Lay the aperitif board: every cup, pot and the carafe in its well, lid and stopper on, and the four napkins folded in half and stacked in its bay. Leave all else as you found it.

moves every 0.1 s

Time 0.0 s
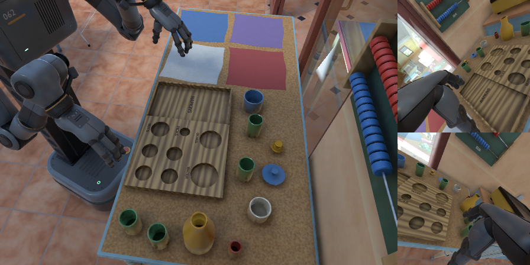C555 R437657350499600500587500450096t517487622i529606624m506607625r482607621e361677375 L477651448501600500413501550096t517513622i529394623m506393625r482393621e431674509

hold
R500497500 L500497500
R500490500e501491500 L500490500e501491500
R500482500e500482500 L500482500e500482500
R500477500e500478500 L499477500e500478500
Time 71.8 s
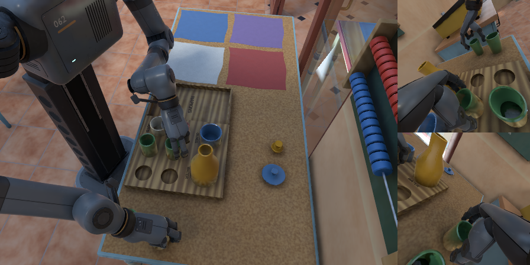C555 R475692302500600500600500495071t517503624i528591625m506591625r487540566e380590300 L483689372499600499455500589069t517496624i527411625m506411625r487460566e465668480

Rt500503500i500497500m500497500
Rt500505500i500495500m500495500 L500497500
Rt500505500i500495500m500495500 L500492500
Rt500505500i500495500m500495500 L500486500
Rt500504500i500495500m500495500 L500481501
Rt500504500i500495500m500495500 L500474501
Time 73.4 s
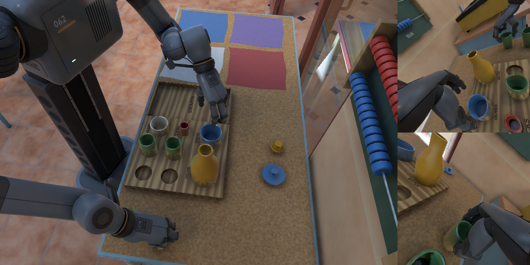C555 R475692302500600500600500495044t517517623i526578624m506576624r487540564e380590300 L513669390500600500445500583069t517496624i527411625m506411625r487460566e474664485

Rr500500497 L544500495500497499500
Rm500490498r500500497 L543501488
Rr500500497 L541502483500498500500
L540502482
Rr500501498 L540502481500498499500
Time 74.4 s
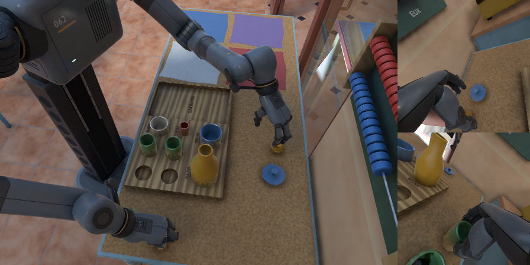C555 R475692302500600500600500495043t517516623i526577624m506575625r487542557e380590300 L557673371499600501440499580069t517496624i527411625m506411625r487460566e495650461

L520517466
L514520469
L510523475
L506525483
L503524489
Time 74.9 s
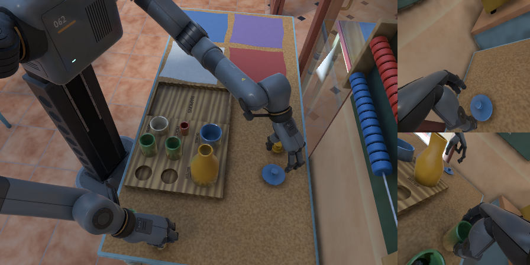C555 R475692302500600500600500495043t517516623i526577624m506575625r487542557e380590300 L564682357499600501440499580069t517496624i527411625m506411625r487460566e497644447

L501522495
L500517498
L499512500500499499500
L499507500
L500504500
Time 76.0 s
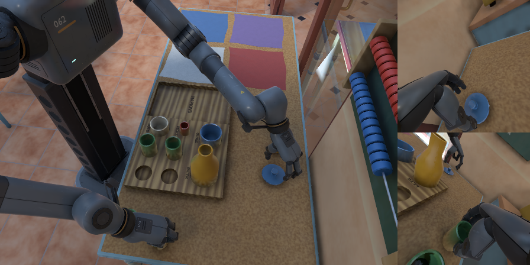C555 R475691302500600500600500495043t517516623i526577625m506575625r487542557e380589301 L565692354500600500439500579069t517496624i527411625m506411625r487460566e495645444

R500480501
R500474501500501500500
R501470504500502500500
R501475513500506501500
R502484523500511501500
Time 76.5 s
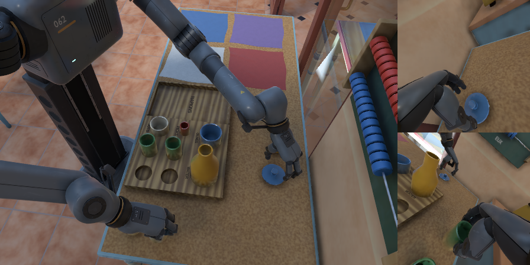C555 R475678305500600500600500491043t517517623i526577625m506575625r487542557e376582302 L565692355500600500439500579069t517496624i527411625m506411625r487460566e495645444

R502492528500514500500
R503497529500514500500e507505498
R503500530500514500500e513505497
R503500530500514499500
R503500530500514499500
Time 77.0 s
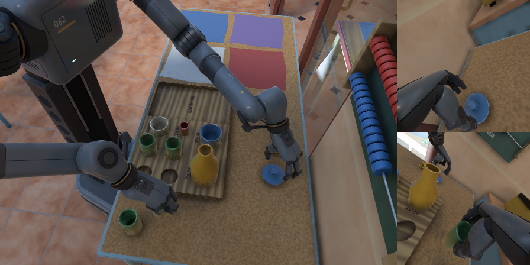C555 R477676320500600500594500465043t517517623i526577625m506575625r487542557e379585301 L565692355500600500439500579069t517496624i527411625m506411625r487460566e495645444

R502500529501514500500
R502500529501514500500
R502501529500514500500
R503500530500515500500
R503500530500514501500e536510500
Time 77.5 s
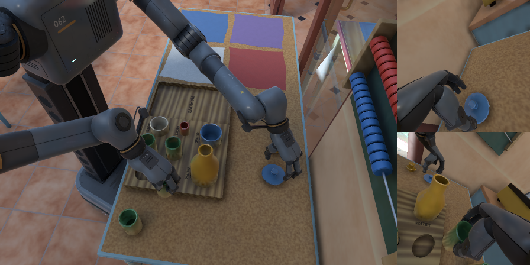C555 R478677334501600501582500443043t517517623i526577625m506575625r487542557e392591299 L565692355500600500439500579069t517496624i527411625m506411625r487460566e495645444

R503500528500513501500e535510501
R502501526499512500500e534513504 L499500500
R501505522500511500500e530514504
R501509517500508500500e526514506
R501513510500505500500e518512505
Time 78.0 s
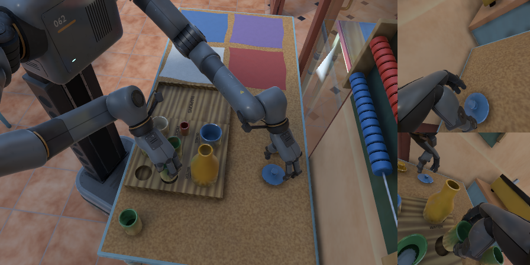C555 R479678348501600501566500425043t517517623i526577625m506575625r487542557e409598301 L565692355500600500439500579069t517496624i527411625m506411625r487460566e495645444

R500514504
R500510501
R500506500
R500503500
hold
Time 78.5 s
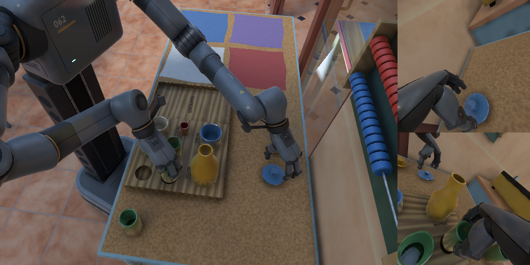C555 R479684350501600501564500423043t517517623i526577625m506575625r487542557e412601302 L565692354500600500439500579069t517496624i527411625m506411625r487460566e495645444

hold
R498500502
R497501503499500500500t503519497m500490497r500501499
R498503502
R499503501
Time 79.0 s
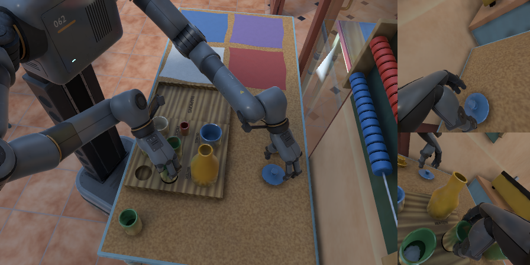C555 R479685351501600500564500423043t518516624i526577625m506575625r486543556e412602303 L565692354500600500439500579069t517496624i527411625m506411625r487460566e495645444

R500503500
R500504500
R499505500
R499506500
R500507500
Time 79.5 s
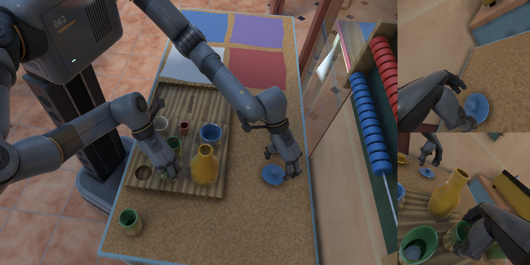C555 R479688351501600500564499423043t518516624i526577625m506575625r486543556e413604303 L565692354500600500439500579069t517496624i527411625m506411625r487460566e495645444

R500507500
R500505501
R500502501
R500501500
hold
Rt501519497
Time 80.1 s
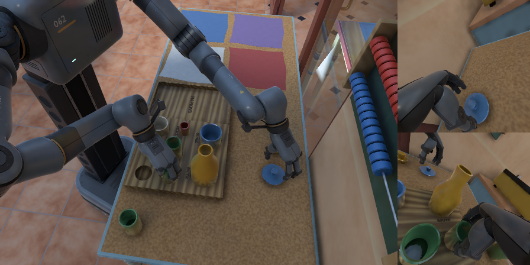C555 R479690351501600500564499423043t518516624i526577625m506575625r486543556e413605303 L565692355500600500439500579069t517496624i527411625m506411625r487460566e495645444

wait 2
R499501500t500509499i500495500m500495499
Rt501500500i500500501m500499500
Rt500499500i500501500m500501500
Rt500498500i500501500m500501500
Rt500498500i500502500m500502500
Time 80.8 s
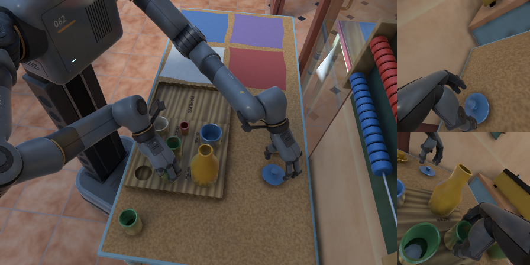C555 R478690351501600500564500423048t518514624i527580625m506577625r486543556e413605303 L565692354500600500439500579069t517496624i527411625m506411625r487460566e495645444

Rt500498500i500503500m500503500
Rt500493500i501508500m500510500r500498504
Rt499490500i501510500m500512500r500497506
Ri501507500r500498507
Rr500500506
Rr500500504
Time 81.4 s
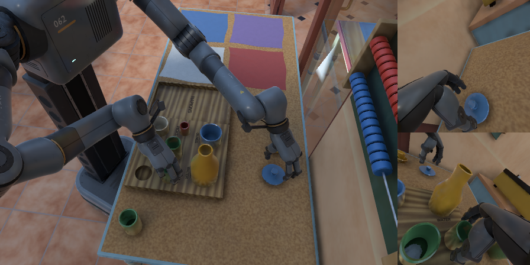C555 R478690351501600500564500423069t517504624i528590625m506590625r487540564e413605303 L565692354500600500439500579069t517496624i527411625m506411625r487460566e495645444

hold
Rr500500501
Rr500500501
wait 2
R500497500
R500493500
R501487500
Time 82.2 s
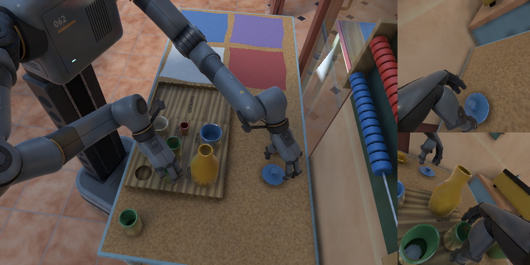C555 R478689351501600500564500423070t517503624i528590625m506590625r487540567e412605303 L565692354500600500439500579069t517496624i527411625m506411625r487460566e495645444

R501481500e499488499
R499475498e496483498
R497473497e490482496
R496481495
R496491494
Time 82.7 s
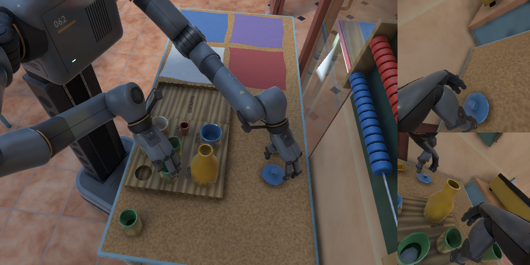C555 R478678350501600500564499423070t517503624i528590625m506590625r487540567e409597301 L565692355500600500439500579069t517496624i527411625m506411625r487460566e495645444

R497496493
R496498493
R496498494
R497497497e489505498 Le500499500
R499497502501498500500e481530498
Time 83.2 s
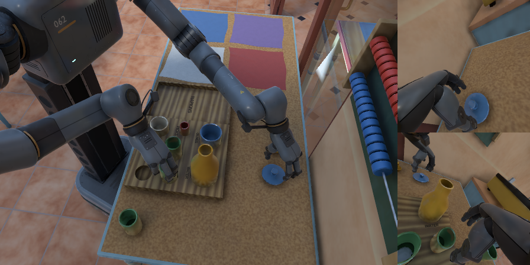C555 R476675346501600500564499423070t517503624i528590625m506590625r487540567e404597300 L565692355500600500439500579069t517496624i527411625m506411625r487460566e495645444

R498498499e468551500
R493498487500501499500e458556506
R488498479499502499500e451552511
R485499477e449547516
R484499475e449542522
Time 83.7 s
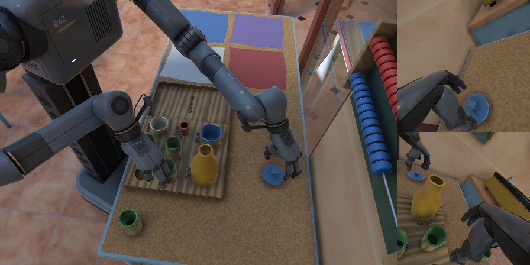C555 R471674339501600501565500424070t517503624i528590625m506590625r487540567e381623304 L565692354500600500439500579069t517496624i527411625m506411625r487460566e495645444

R482499471e449536527
R480499468e452527528
R479500467e457516525
R480500468e464506521
R481500470e470496515
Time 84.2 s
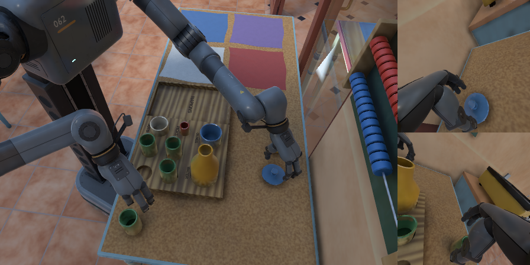C555 R460674322501600500565500424070t517503624i528590625m506590625r487540567e356635318 L565692354500600500439500579069t517496624i527411625m506411625r487460566e495645444

R483503474e475489509
R486509480
R491513486
R495514492
R498513497500501501500
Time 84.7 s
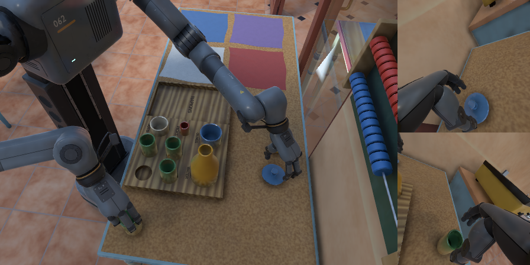C555 R454679312501600500565499424070t517503624i528590625m506590625r487540567e347631321 L565692354500600500439500579069t517496624i527411625m506411625r487460566e495645444

R500509500
R500505500
hold
hold
hold
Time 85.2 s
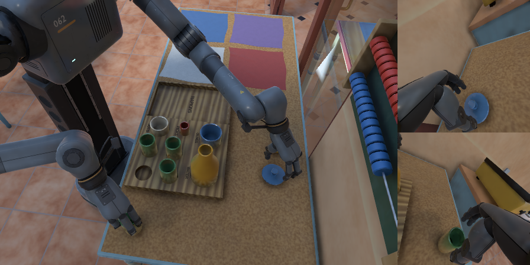C555 R454681312500600500564500423070t517503624i528590625m506590625r487540567e347632322 L565692355500600500439500579069t517496624i527411625m506411625r487460566e495645444

R500502500
R500505500
R500510499
R499514499
R499516498500499500500
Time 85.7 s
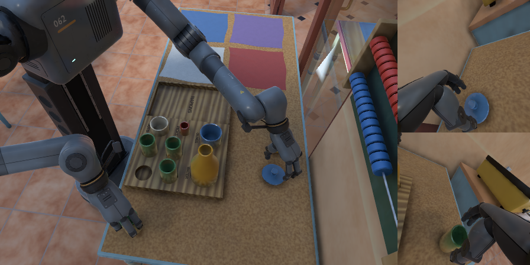C555 R454686312500600500564500423070t517503624i528590625m506590625r487540567e347634323 L565692355500600500439500579069t517496624i527411625m506411625r487460566e495645444

R499516498
R499514499
R499512500
R499508499
R499504499
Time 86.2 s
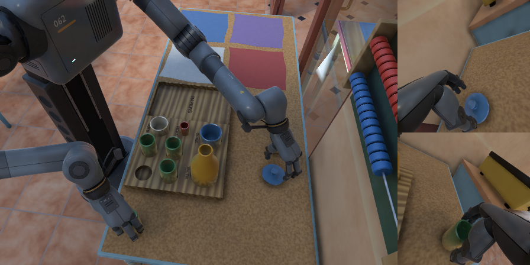C555 R453693311500600500565500424070t517503624i528590625m506590625r487540567e347636325 L565692355500600500439500579069t517496624i527411625m506411625r487460566e495645444

R500502500
R500501500
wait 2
Rt500502500i500499500m500497500
Rt500505500i500497500m500495500
hold
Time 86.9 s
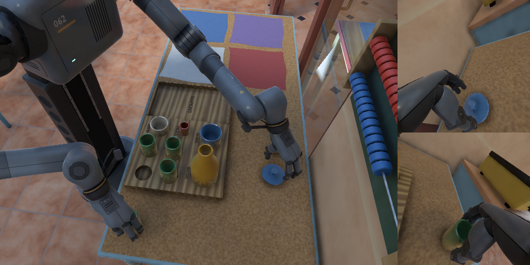C555 R453693311500600500565500424065t517506624i527588625m506586625r487540567e347636325 L565692354500600500439500579069t517496624i527411625m506411625r487460566e495645444

Rt500504500i500497500m500495500
Rt500504500i500497500m500495500
Rt500504500i500497500m500495500
Rt500504500i500497500m500495500
Rt500504500i500496500m500494500
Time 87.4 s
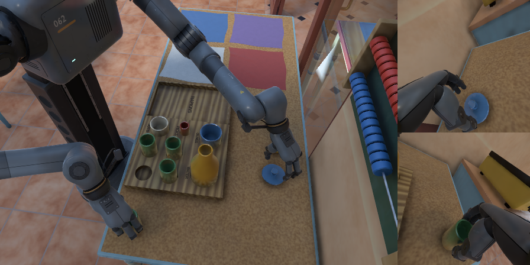C555 R453693311500600500565500424053t517512624i527584625m506579625r487540567e347636325 L565692354500600500439500579069t517496624i527411625m506411625r487460566e495645444

Rt500504500m500494500
Rt500504500i500496500m500494500
Rt500504500i500495500m500494500
Rt500499500m500500499
Rt499500500i500499500m500498499
Rt500508499i500497499m500495498r500500499
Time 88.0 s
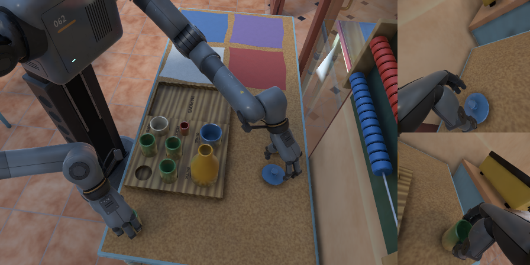C555 R453693311500600500565500424046t517513624i526579625m506574625r487540567e347636325 L565692354500600500439500579069t517496624i527411625m506411625r487460566e495645444

Rt501516498i500494499m500492498r500500497
Rt501520497i499492499m500490498
Rr500500497
R500499500t501519497i499491499m500489497r500500497
R500496500r500500497
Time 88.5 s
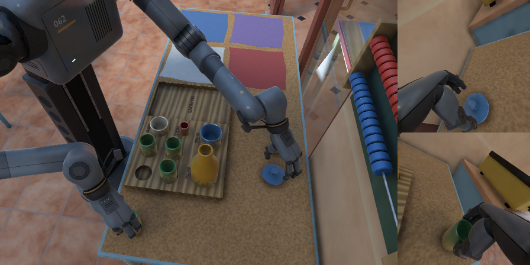C555 R453693311500600500565500424043t516516624i526578625m506573625r487540562e347636325 L565692354500600500439500579069t517496624i527411625m506411625r487460566e495645444

R500492500r500500497
R500486500
R500480501t502520497r500501497e500491494
R500475506500501500500e501491493
R501473512500502500500e503495495
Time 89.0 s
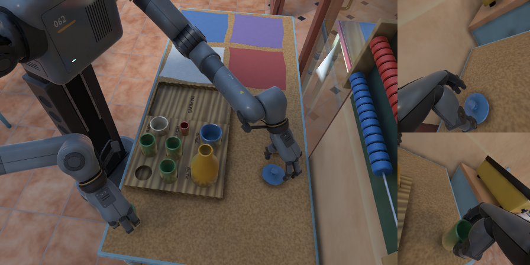C555 R453683313500600500564500423043t516516624i526578625m506573625r487541558e346633323 L565692354500600500439500579069t517496624i527411625m506411625r487460566e495645444

R502480523500503500500r500501499e507505498
R503489531500503500500e511518505
R503496532500503500500e511544527
R504498530500503500500e512557546
R503500531500504500500e515551549
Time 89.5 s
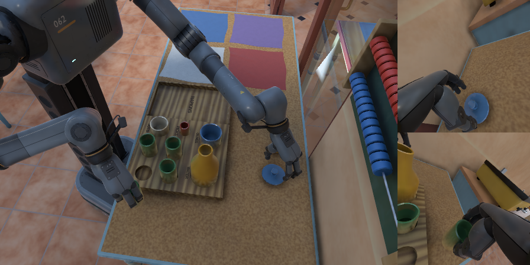C555 R455679328500600500559500419042t516516624i526578625m506573625r487542557e351649333 L565692354500600500439500579069t517496624i527411625m506411625r487460566e495645444

R503499534500504500500e516536539
R502499536500504501500e517524525
R503499535500504501500t503519496r500501499e517517518
R503500533500504500500e515517523
R502502530500504500500e511516529
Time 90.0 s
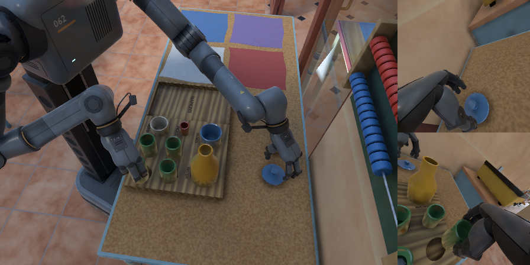C555 R456679345500600500553500415042t517516624i526578625m506573625r486543556e360662349 L565692354500600500439500579069t517496624i527411625m506411625r487460566e495644444

R501506523e506513530
R501510515501501500500e500507523
R501511507e497502512
R500509502
R500506500
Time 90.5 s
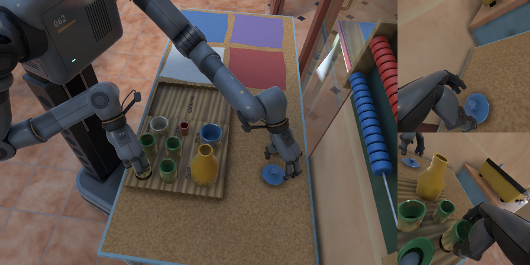C555 R456684352500600500550500414042t518516624i526578625m506573625r486543556e360666358 L565692354500600500439500579069t517496624i527411625m506411625r487460566e495644444

hold
hold
hold
R499501500
R498502500
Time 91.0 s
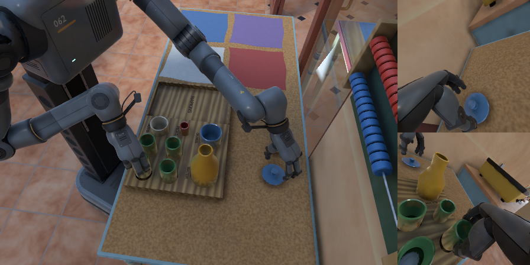C555 R456685352500600500550500414042t518516624i526578625m506573625r486543556e360666358 L565692354500600500439500579069t517496624i527411625m506411625r487460566e495645444

R499503501
R499504501
R499505500
R500506500
R500506500
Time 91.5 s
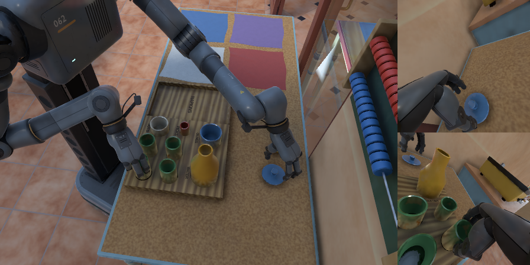C555 R456688352500600500550500414042t518516624i526578625m506573625r486543556e358665359 L565692354500600500439500579069t517496624i527411625m506411625r487460566e495645444

R500506500
R500507501
R500507501
R500505500
R500503500
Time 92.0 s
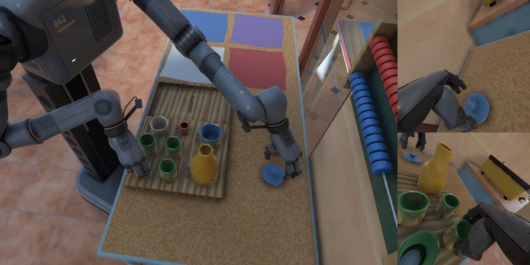C555 R456691352500600500550500414042t518516624i526578625m506573625r486543556e357665359 L565692354500600500439500579069t517496624i527411625m506411625r487460566e495645444

hold
R500501500
hold
Rt501519497
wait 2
Rt500510499i500495500m500495499 L500501500t500495500i500504500m500506500
Rt501500500i500500501m500499500 L500503500t500489500i499509500m500511500
Rt500499500i500501500m500501500 L500507500t500489500i499510500m500511500
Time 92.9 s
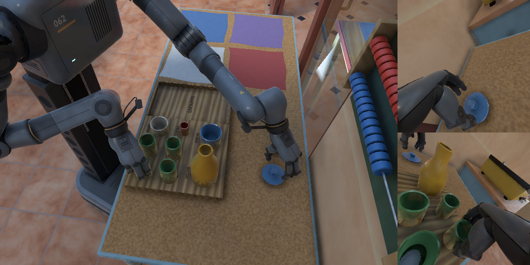C555 R456691352500600500550500414044t517515624i526578625m506573625r486543556e357665359 L565693355500600500439500579059t517491624i527415625m506417625r487460566e495645444

Rt500499500i500502500m500502500 L499510499t500491500i499509500m500505500
Rt500499500m500502500 L499511499t500497500i500505500m500503500
Rt500498500i500503500m500503500 L500511500499501500500t500498500
Rt500492500i501508500m500511500r500498504 L500510500t500497499i500503499m500504499e502499501
Rt500489500i501511500m500515500r500497506 L500508500t500499500i500501500m500501500e503497502
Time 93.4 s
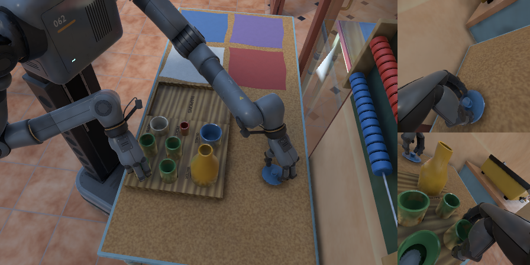C555 R456692352500600500550500414058t518509624i527585625m506582625r487542559e357665359 L565699354500600500440500580040t517482623i526425625m506425624r487460566e494645444

Rt499492500i501507500r500498507 L500505500500500500500e503497502
Ri500502499r500499506 L500503501i500499500e503498502
Rr500500504 L500501500m500499500e502499501
hold
Rr500500501
Rr500500501
Lt500497500i500503500m500503500
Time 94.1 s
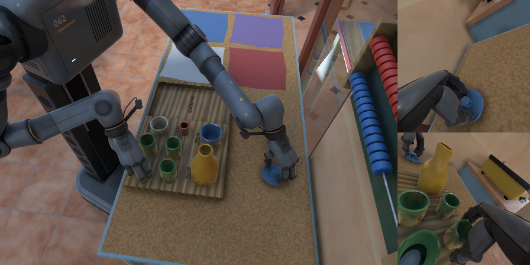C555 R456692352500600500550500414071t517503624i527589624m506591625r487540566e357664359 L565700354500600500440500580042t517482624i526424625m506424625r487460566e496644444

R500497500 Lt500495500i500505500m500505500
R500493500 Lt500495500i500505500m500505500
R500486500 Lt500495500i500505500m500505500
R500480500 Lt500496500i500505500m500505500
R501474498 Lt500496500i500505500m500505500
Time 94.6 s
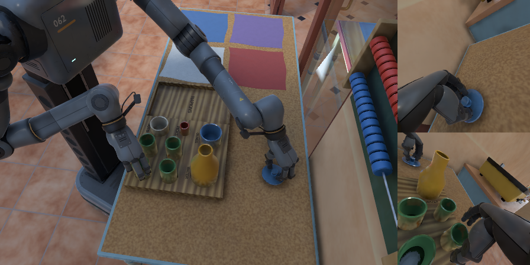C555 R456685352500600500550500414071t517503624i527589624m506591625r487540567e359665359 L565700354500600500440500580027t517475624i525432625m506432625r487460566e496644444

R502470493499498500500e513507510 Lt500495500i500505500m500505500
R504474482499494500500e511507516 Lt500495500i500505500m500505500
R506482471500491500500e509504507 Lt500495500i500505500m500505500
R508488464500490500500 Lt500495500i500505500m500505500
R509491462499489500500 Lt500499500i500500499m500505500
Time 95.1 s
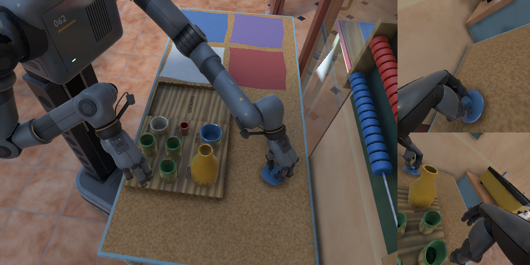C555 R459674339500600500562500422071t517503624i527589624m506591625r487540567e364668361 L565700354500600500440500580015t517470624i525438625m506440625r487460566e496644444

R508492461499488500500 Lm500505500
R508492462500488500500 Lm500505500
R508492464500489499500 Lt500494499i500502500m500501499
R508493466499490499500 Lt501487496i500505499m500503497r500500498
R506494470499491500500 Lt501484496i499507499m500505497r500500497
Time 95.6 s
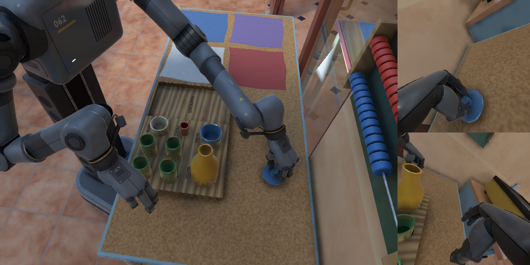C555 R463670319500600500578500437071t517503624i527589624m506591625r487540567e368666351 L565700354500600500440500580011t517468623i525437624m506443624r487460565e496644444

R506494474500492500500 Lt501487496m500506497r500500497
R505496479500494500500 Li499508498r500500497
R504497484499495499500 Lr500500497
R502497489499497499500 Lr500500497
R501498493500499500500
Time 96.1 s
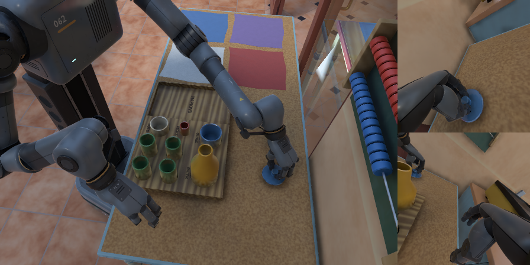C555 R465668310500600500583500445071t517503624i527590624m506591625r487540567e370664345 L565700354500600500440500580011t516468623i525438625m506443624r487460560e496644444

R500499497500499500500 Lt502488497m500505498r500499497
R500500499
hold
Lr500499498
L500499500
L500497500
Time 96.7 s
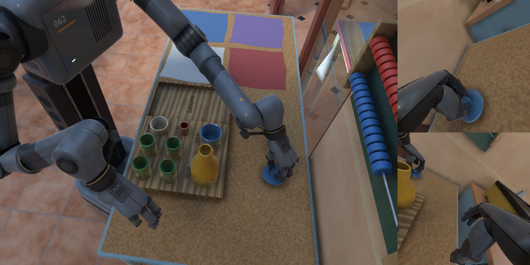C555 R466668309500600500584500445071t517503624i527590624m506591625r487540567e370664344 L565700354500600500440500580011t517468624i525438625m506443624r487458557e496644444

L500493500
L500487500
L500482500
L500476500t502487496i499508497r500499500
L499471500t502485495i499509497
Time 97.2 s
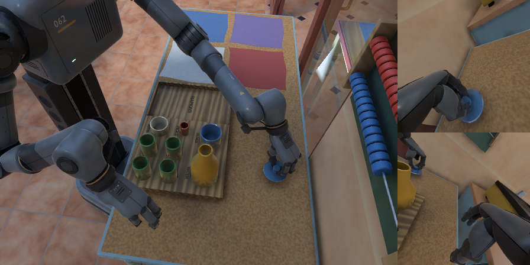C555 R466668309500600500584500445071t517503624i527589624m506591625r487540567e370664344 L565693354500600500440500580011t517468624i525438625m506443624r487458556e497643446

L497466502t503483494i499510496m500506497
L493466505t503482494
L485470509
L479476513500499501500t502483494
L473485517
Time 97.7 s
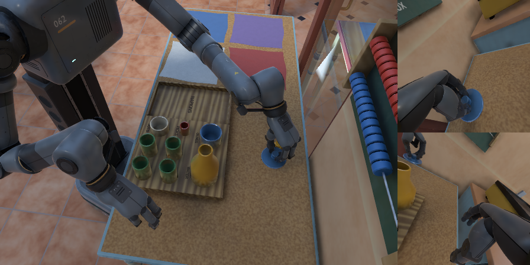C555 R466668309500600500584500445071t517503624i527590624m506591625r487540567e370664344 L559676358500600499439501580010t517467623i525437624m506443624r486457556e498645453

L470492519
L468497519501499501500
L468500520
L468501520500499500500
L468501520e487512524
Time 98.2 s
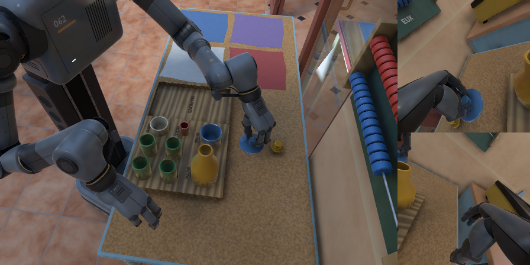C555 R466668309500600500584500445071t517503624i527590624m506591625r487540567e370664344 L542674369500600499438501578010t517467623i525437624m506443624r486457556e491654466

L468501519501499501500
L468501520501499501500
L468501519500499501500
L468501519
L470501519
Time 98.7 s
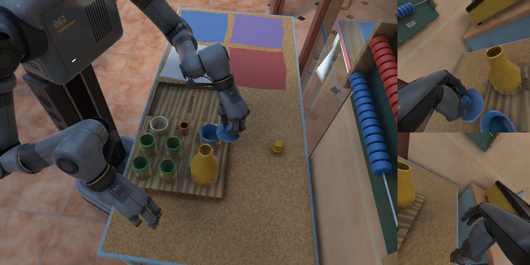C555 R466668309500600500584500445071t517503624i527590624m506591625r487540567e370664344 L527674378500600499437501577010t517467623i525437624m506443624r486457556e482660478

L472502517501499501500t503484495i499512497m500506498
L477506513
L483511510
L489513506
L495513503
